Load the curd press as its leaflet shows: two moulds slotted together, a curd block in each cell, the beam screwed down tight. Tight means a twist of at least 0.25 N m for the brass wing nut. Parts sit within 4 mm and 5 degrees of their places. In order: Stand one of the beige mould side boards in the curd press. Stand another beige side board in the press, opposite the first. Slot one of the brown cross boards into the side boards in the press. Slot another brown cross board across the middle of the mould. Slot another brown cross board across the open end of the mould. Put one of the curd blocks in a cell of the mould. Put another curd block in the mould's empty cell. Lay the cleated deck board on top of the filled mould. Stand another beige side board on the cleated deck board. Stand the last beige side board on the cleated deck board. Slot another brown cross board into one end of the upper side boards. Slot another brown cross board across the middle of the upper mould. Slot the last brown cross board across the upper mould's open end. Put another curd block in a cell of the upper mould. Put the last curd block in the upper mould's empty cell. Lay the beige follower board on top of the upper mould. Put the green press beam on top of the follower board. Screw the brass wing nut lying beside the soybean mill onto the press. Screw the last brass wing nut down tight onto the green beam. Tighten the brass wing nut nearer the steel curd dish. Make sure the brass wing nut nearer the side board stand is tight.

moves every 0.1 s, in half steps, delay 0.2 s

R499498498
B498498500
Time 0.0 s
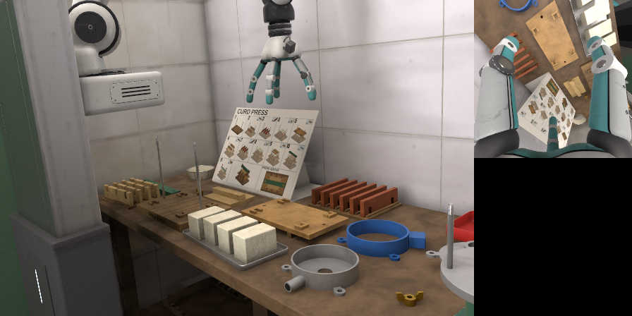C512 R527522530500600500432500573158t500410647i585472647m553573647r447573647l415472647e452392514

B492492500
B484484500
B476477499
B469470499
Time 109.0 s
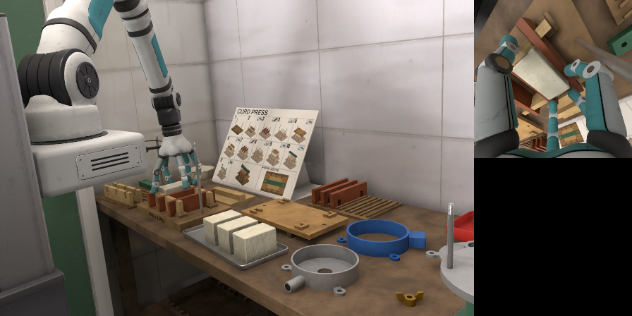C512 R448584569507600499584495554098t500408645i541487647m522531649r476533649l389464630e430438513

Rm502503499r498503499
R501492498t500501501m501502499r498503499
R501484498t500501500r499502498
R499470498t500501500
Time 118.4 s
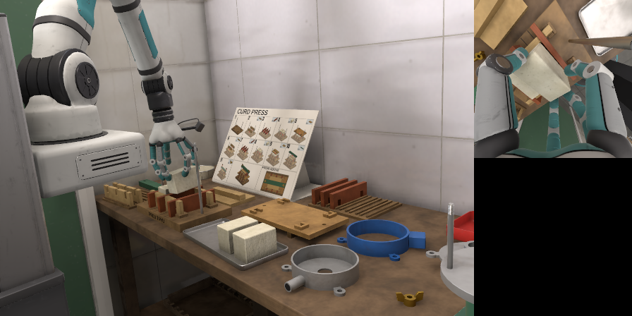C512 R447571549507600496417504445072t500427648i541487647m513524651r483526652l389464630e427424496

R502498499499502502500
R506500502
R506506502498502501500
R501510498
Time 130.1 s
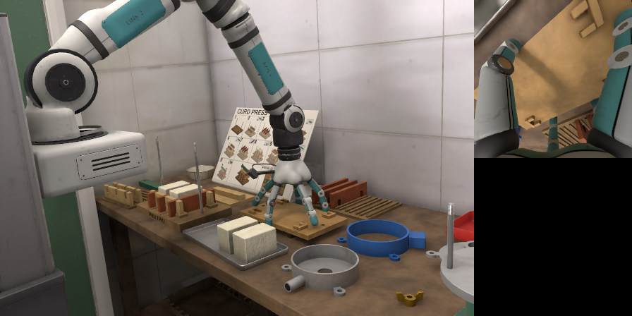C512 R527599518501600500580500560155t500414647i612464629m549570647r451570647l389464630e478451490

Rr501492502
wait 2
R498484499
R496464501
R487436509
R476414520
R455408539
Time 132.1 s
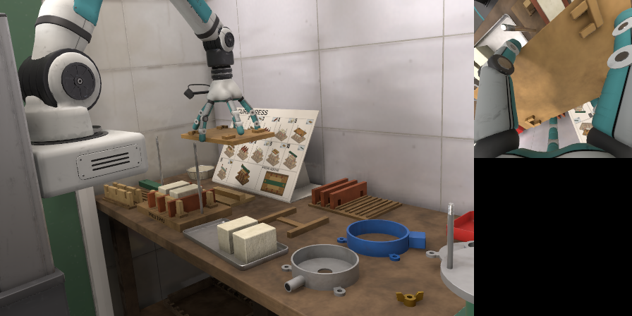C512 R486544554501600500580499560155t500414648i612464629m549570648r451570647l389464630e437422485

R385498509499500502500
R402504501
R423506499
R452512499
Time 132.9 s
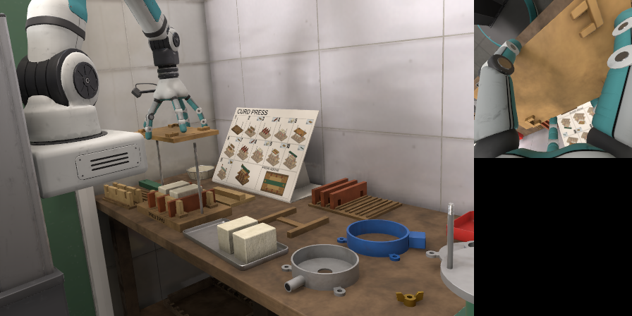C512 R450543560501600500580499561155t500414648i612464629m549570648r451570647l389464630e424418482

hold
hold
hold
R501496496
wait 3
R501506496
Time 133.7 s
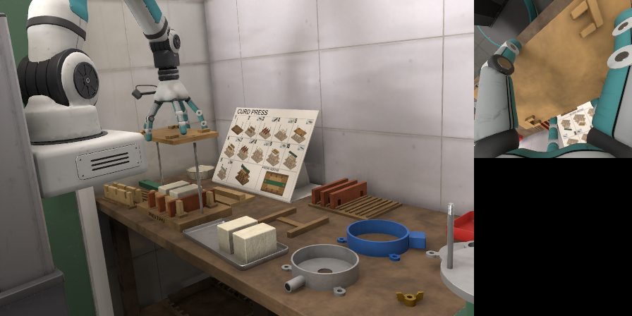C512 R450544560500600500580500561155t500414648i612464629m549570648r451570647l389464630e424418483

R501516496
R501522496
R499520496
R499520496
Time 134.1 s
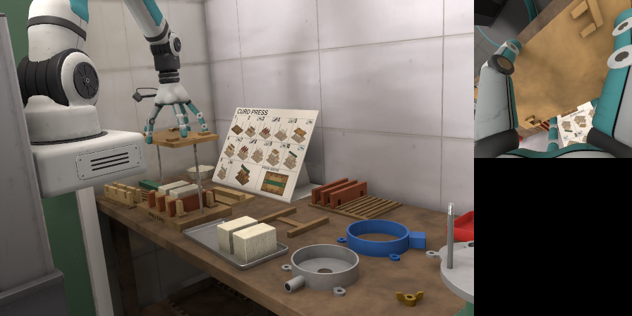C512 R450546559500600500580500561155t500414648i612464629m549570648r451570647l389464630e425419484

R499518498
R501518498
R501514498
R501506496
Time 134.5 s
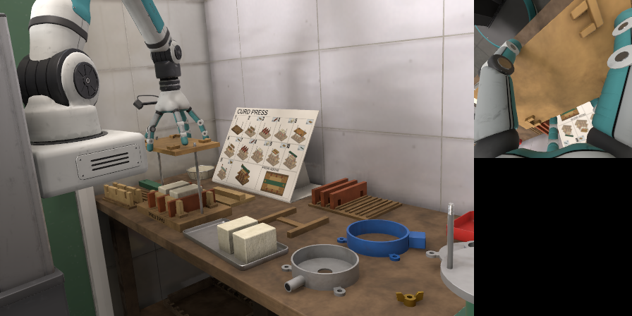C512 R450552559500600500580500561155t500414648i612464629m549570648r451570647l389464630e426420487

R499500496
hold
hold
R501510498
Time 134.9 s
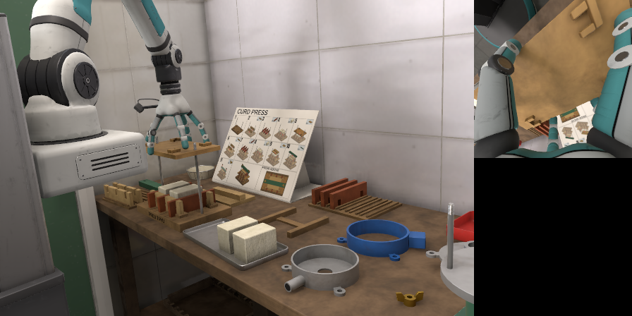C512 R450554559500600500580500561155t500414648i612464629m549570648r451570647l389464630e426421488

R501526498
R501546498
R499560498
R499570496
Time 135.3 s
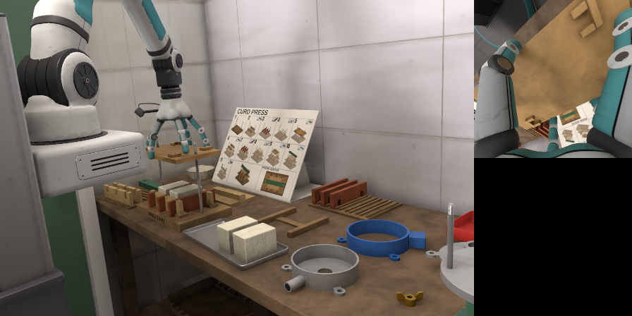C512 R450558559500600500580500561155t500414648i612464629m549570648r451570647l389464630e427422491

R501570496
R501562496
R499550498
R499536498
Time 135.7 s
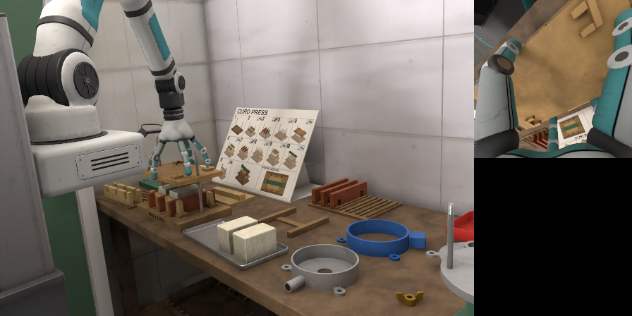C512 R450574559500600500580500561155t500414648i612464629m549570648r451570647l389464630e430428500

R501522498
R501508496
hold
hold
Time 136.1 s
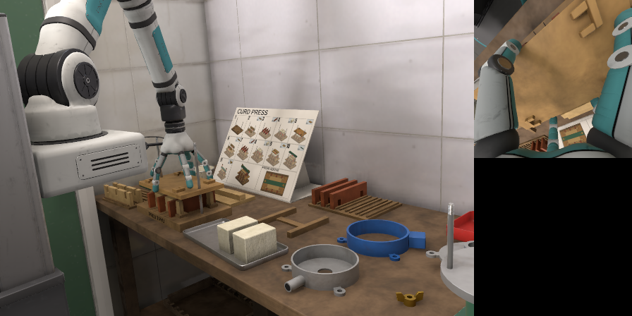C512 R450581559500600500580500561155t500414648i612464629m549570648r451570647l389464630e432433506

hold
Rt500488496m506509496r495507497
Rt500485494m509512494r493509496
Rt500484493m509512493r492510495
R499500498t500495498m504505497
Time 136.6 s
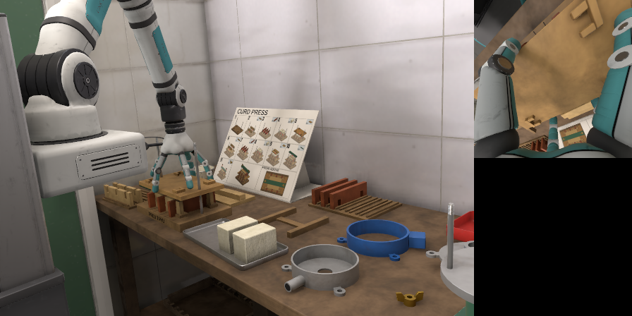C512 R450581559500600500580500561158t500410646i612464629m552573646r449572646l389464630e433433506

Rt500503501m500499500r498502499
Rt500506503m499497502r500499501
hold
Rm499498501
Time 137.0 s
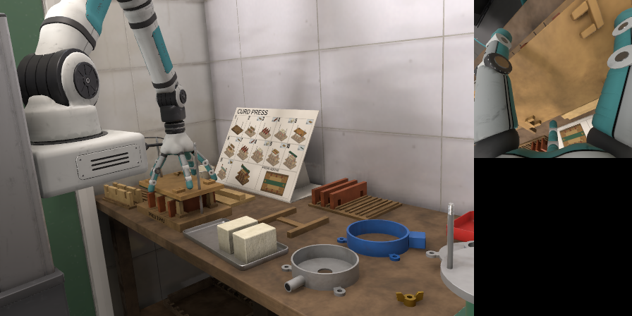C512 R450582559500600500580500561158t500402643i612464629m558580642r442580643l389464630e432433507

hold
hold
R501488498
R501478498
R501468498
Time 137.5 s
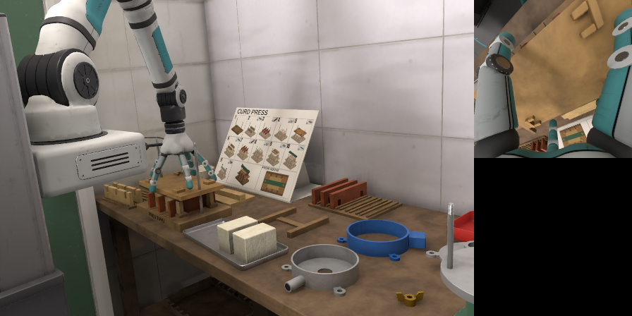C512 R450582559500600500580500561158t500405644i612464629m556578644r443579644l389464630e432433507

R501466498
R499476496
hold
R501498498
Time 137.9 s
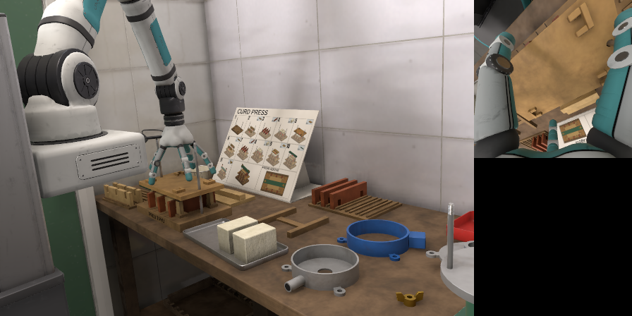C512 R450576559500600500580500561158t500405644i612464629m556578644r443579644l389464630e431430503

hold
R501496498t500507502i501500500m495493503r505493503l498500499
R499484498t500511502m493490503r507490503
R499468498t500513501m492489502r508488502l499500500
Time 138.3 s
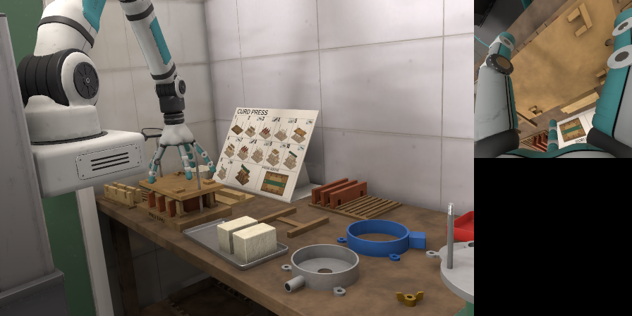C512 R450575559500600500580500561158t500405644i612464629m556578644r443578644l389464630e431430502

R497446495500498500500t500511501m493490501r507490501
R491428493500492500500t500510500m494491500r506491500
R472428488499480502500t500507500m494491500r506492500
R450440479499464502500t500506500m494491500r507491500
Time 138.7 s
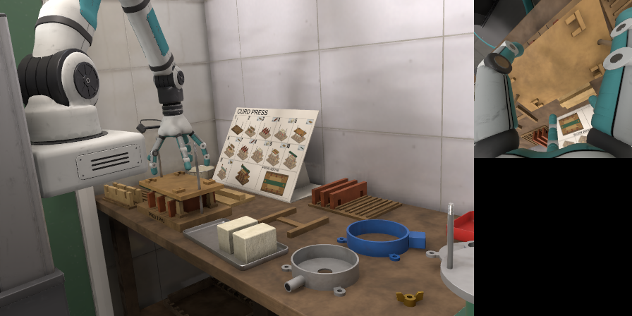C512 R450566559500600500579500562143t500420647i613463629m547564647r453564647l387463629e430426498

R425460472498444501500t500505500m493491500r507491500
R406480465497428503500t500506500m493491500r507491500
R399494469498418506500t500507500m493491500r507491500
R400500478498412508500t500508500m493491500r507491500
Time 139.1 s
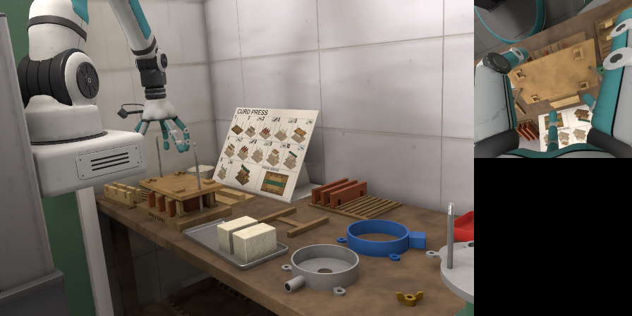C512 R437555554500600499554501584120t500429647i613464629m539553646r461554647l387464629e423420487

R411506497498410508500t500508500m493490500r507491500
R424512520500408508500t500509500m493490500r507490500
R438516541500406508500t500509500m493490500r507490500
R450520556502406509500t500508500m493490500r507490500
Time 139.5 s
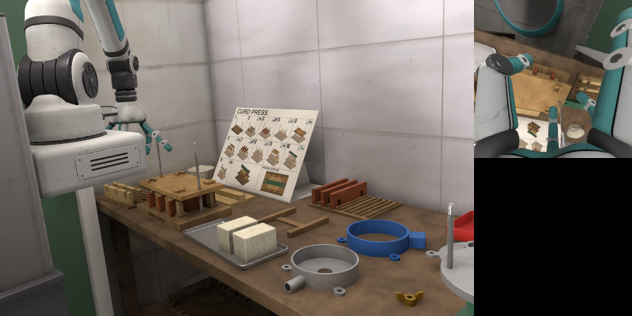C512 R418556551497600497499503600098t500437647i613464629m532544646r468545647l387464629e416418484

R461524572501408511500t500509500m493490500r507490500
R469528580503408511500t500510500m493491500r507490500
R471528585505408510500t500511500m493491500r507490500
R468524603509402511500t500511500m493491500r507491500
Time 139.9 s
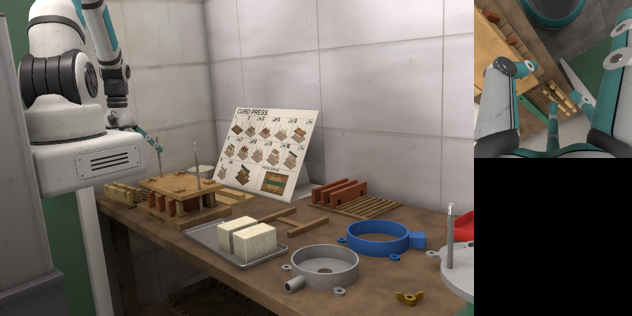C512 R406561565494600493428501569069t500450647i613464629m522531647r477532647l388460629e413424497

R499504498496496501500t500505500m501501500r499502500l488513497 B500500500
R499504496t500502500m506508500r494508500l487516497
Rl489513496
Rl489513496
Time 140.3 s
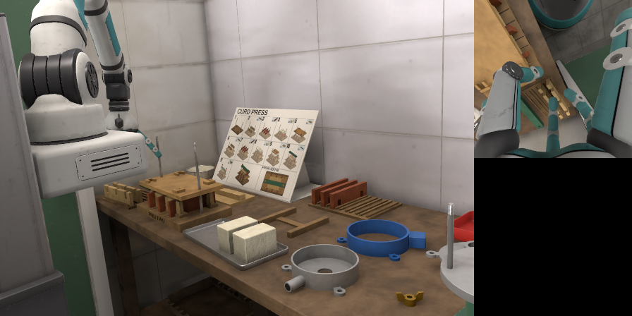C512 R406564566494599490424502565051t500460647i613464629m518525647r482525647l397452633e413428502

Rl488515495
Rl486515493
R500498506l485515492
R500496506l484516491
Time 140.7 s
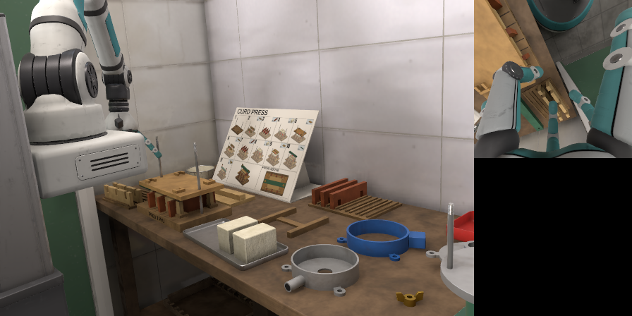C512 R406564566494599490423502564063t500460647i613464629m523532647r477532647l396453632e413428502

R501496504l484516491
Rl484515490
R500496506l484514489
R500496506l484515489
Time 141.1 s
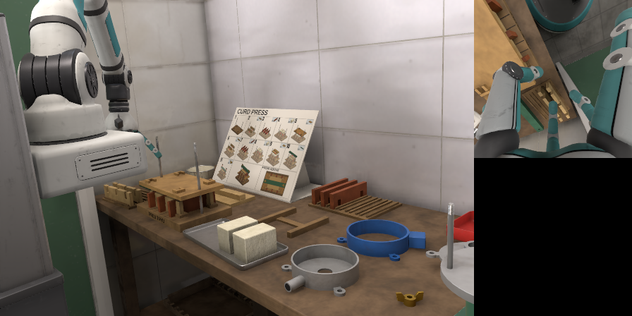C512 R406564564494599489424502565064t500460647i613464629m523532647r477532647l393457632e413427502

R500494506l484515489
Rl484516488
R500494508l483515487
R499494504t500503500m498497500r502496500l492507495
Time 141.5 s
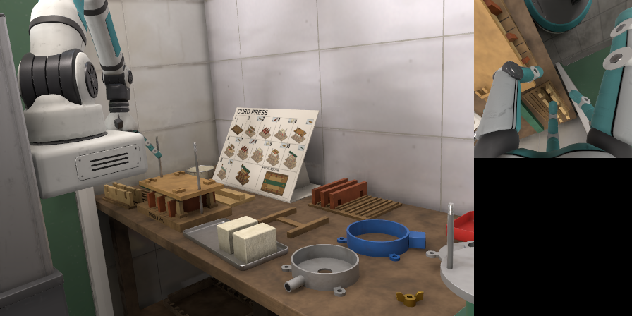C512 R406564563494599489424502565064t500460647i613464629m523532647r477532647l390461631e413427501

R495494496t500507500m496494500r504494500l497502498
R483494487504484499500t500510500m494492500r506491500l499500499
R464496481t500511500m494491500r507491500
R455500491502480501500t500511500m493491500r507490500
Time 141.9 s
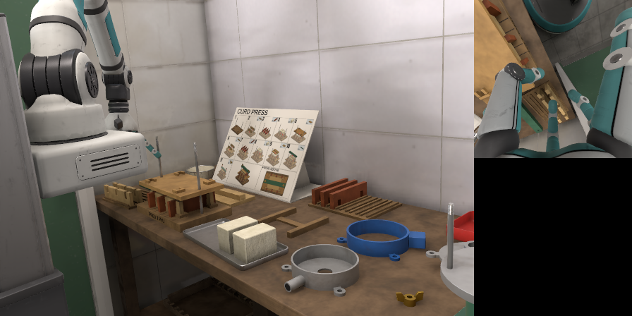C512 R406564562493599490423501564055t500465647i613464629m521529647r479529647l388462629e413426500

R464508517503466505500t500511500m493490500r507490499
R476514547504448507500t500506500m496495500r504494499
R482522578505428510500t500505499m496495499r504495499
R482528599507414512500t500505498i499500501m497495498r503496498l498499498
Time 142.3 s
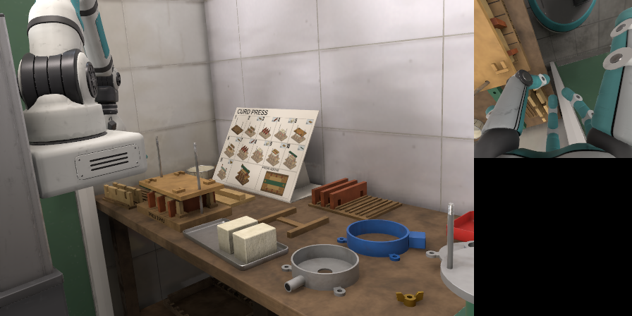C512 R397565564493599490412499547028t500479647i613464629m513518647r487517647l390465632e410427501

R481532609506408514500t500501500i500499500m499498500r501499500l497499497
R481532611508404515500t500503499i499500501m498497499r502498499l498499498
R483532612511404513500t500509495i497501503m495493496r505493496l500499500
R484534601511414513500t500500501i500501500m499500500r500500501l497499497
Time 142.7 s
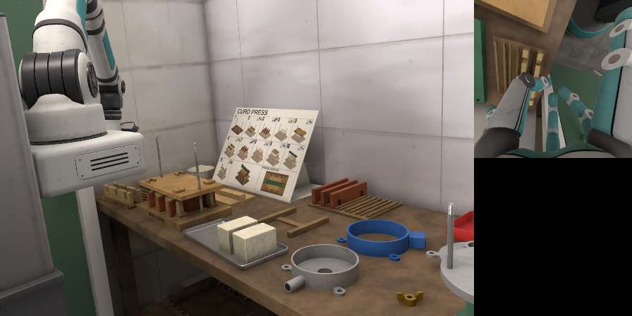C512 R393572586491599489402489484019t500482646i613463629m511514646r490514646l390464632e408439515

R486544577509434511500t500497502i501500499m501502501
R492548550509456507500
R496542522505480504500i503499497l497499497
R498526506504494501500
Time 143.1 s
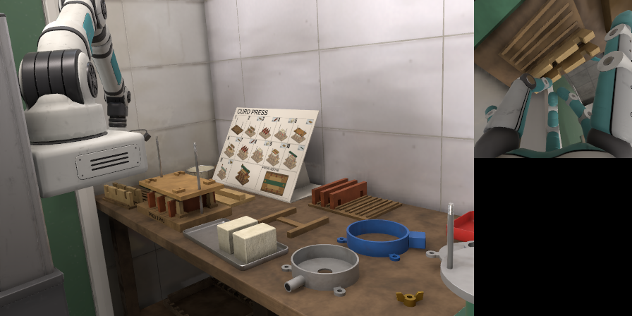C512 R390581606489599488428484433016t500484646i611464631m509513646r491513646l389464631e406458529

R501510498r500501500
hold
hold
hold
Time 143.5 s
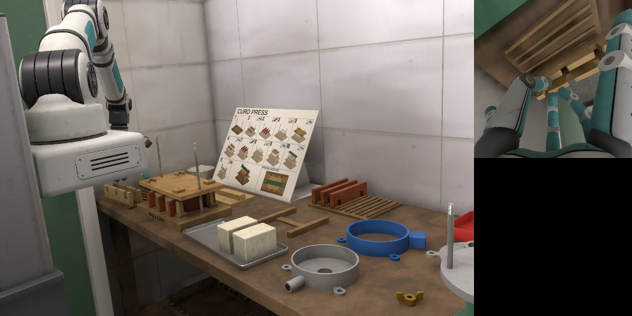C512 R389586608488599489432484428018t500483647i612464630m510514646r490514647l388464630e406464533

R505506497498506501500
R512516495498510501500
R514522494498508501500
R510524494498506499500
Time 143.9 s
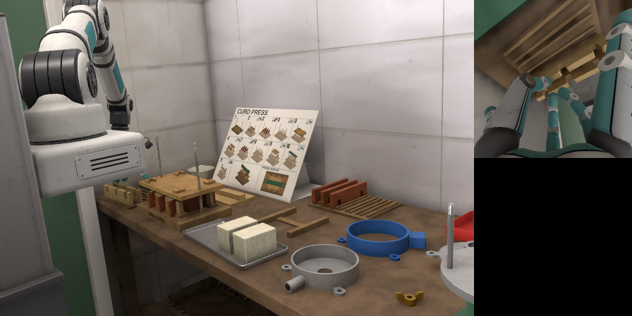C512 R390587608488599489430483430019t500483647i612464630m510514646r490514647l388464630e406464533

R505522497500504500500
R501518496
hold
hold
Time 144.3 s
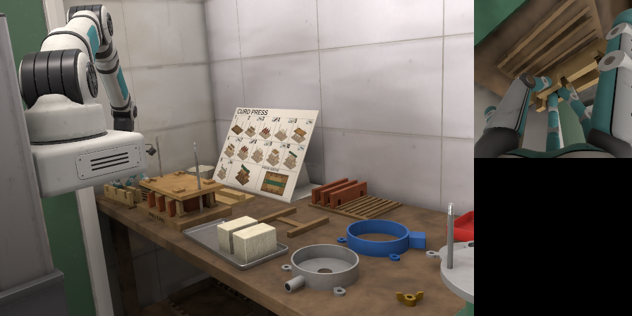C512 R392593608487598488428482433019t500483647i612464630m510514646r490514647l388464630e407468534

hold
Rt500504500i501499499m499498500r502496500l499500499
Rt500505500m498496500r503495500
Rt500505500
Rt500502500i501500499m497496500r501498499l498499498
